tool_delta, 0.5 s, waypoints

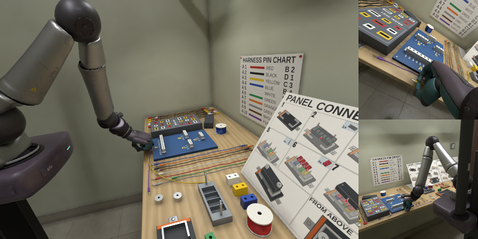R -209 399 689, -3 99 15, 98 0 18, 0, tips 18 38 106, 19 53 108, 6 44 66, -10 41 59, -22 40 54. Base. Camera 405, -4 35 94, 99 12 0

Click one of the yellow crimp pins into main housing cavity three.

R503500485500500500500t502515491i503485490m500500498r500501499l500501498 B500500500
